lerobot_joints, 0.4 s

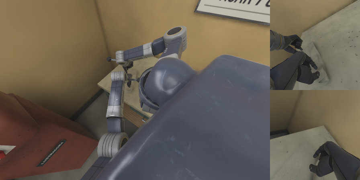R joints 74 92 -116 92 51 -68 100, 448 -510 912, -4 -2 -100, 40 -92 0, 12, tips 15 28 125, 15 66 125, 6 43 74, -10 40 66, -21 39 59. L joints -73 60 25 40 -14 -60 -10, 337 -394 910, -3 -2 -100, -40 92 0, 0, tips 16 -37 124, 16 -59 125, 6 -44 74, -10 -40 65, -21 -39 59. Torso joints 613. Camera 72 -64 1462, 31 -47 -83, -84 -55 0
{"right_j1.pos": 74.5, "right_j2.pos": 91.9, "right_j3.pos": -115.6, "right_j4.pos": 92.1, "right_j5.pos": 50.6, "right_j6.pos": -68.0, "right_j7.pos": 99.7, "right_grip.pos": 12, "right_thumb_x.pos": 14.9, "right_thumb_y.pos": 27.8, "right_thumb_z.pos": 124.6, "right_index_x.pos": 15.2, "right_index_y.pos": 66.0, "right_index_z.pos": 125.2, "right_middle_x.pos": 6.4, "right_middle_y.pos": 43.3, "right_middle_z.pos": 74.2, "right_ring_x.pos": -9.9, "right_ring_y.pos": 39.9, "right_ring_z.pos": 66.2, "right_little_x.pos": -21.4, "right_little_y.pos": 39.3, "right_little_z.pos": 59.4, "left_j1.pos": -73.4, "left_j2.pos": 59.6, "left_j3.pos": 25.4, "left_j4.pos": 39.8, "left_j5.pos": -14.0, "left_j6.pos": -59.6, "left_j7.pos": -10.2, "left_grip.pos": 0, "left_thumb_x.pos": 15.5, "left_thumb_y.pos": -36.7, "left_thumb_z.pos": 123.9, "left_index_x.pos": 15.9, "left_index_y.pos": -58.9, "left_index_z.pos": 124.6, "left_middle_x.pos": 6.2, "left_middle_y.pos": -43.7, "left_middle_z.pos": 73.6, "left_ring_x.pos": -9.9, "left_ring_y.pos": -40.0, "left_ring_z.pos": 65.4, "left_little_x.pos": -21.4, "left_little_y.pos": -38.9, "left_little_z.pos": 59.2, "t1.pos": 612.6}

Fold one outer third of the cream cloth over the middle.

{"right_j1.pos": 72.4, "right_j2.pos": 85.4, "right_j3.pos": -117.6, "right_j4.pos": 89.3, "right_j5.pos": 43.8, "right_j6.pos": -66.0, "right_j7.pos": 104.5, "right_grip.pos": 12, "right_thumb_x.pos": 15.2, "right_thumb_y.pos": 27.2, "right_thumb_z.pos": 124.5, "right_index_x.pos": 15.4, "right_index_y.pos": 66.9, "right_index_z.pos": 125.9, "right_middle_x.pos": 6.5, "right_middle_y.pos": 43.1, "right_middle_z.pos": 74.5, "right_ring_x.pos": -9.9, "right_ring_y.pos": 39.9, "right_ring_z.pos": 66.3, "right_little_x.pos": -21.2, "right_little_y.pos": 39.3, "right_little_z.pos": 59.2, "left_j1.pos": -73.8, "left_j2.pos": 57.6, "left_j3.pos": 24.4, "left_j4.pos": 36.7, "left_j5.pos": -14.9, "left_j6.pos": -54.7, "left_j7.pos": -8.6, "left_grip.pos": 3, "left_thumb_x.pos": 15.5, "left_thumb_y.pos": -33.7, "left_thumb_z.pos": 124.9, "left_index_x.pos": 15.9, "left_index_y.pos": -59.9, "left_index_z.pos": 125.6, "left_middle_x.pos": 6.2, "left_middle_y.pos": -43.7, "left_middle_z.pos": 74.6, "left_ring_x.pos": -9.9, "left_ring_y.pos": -40.0, "left_ring_z.pos": 66.4, "left_little_x.pos": -21.4, "left_little_y.pos": -38.9, "left_little_z.pos": 60.2, "t1.pos": 612.8}
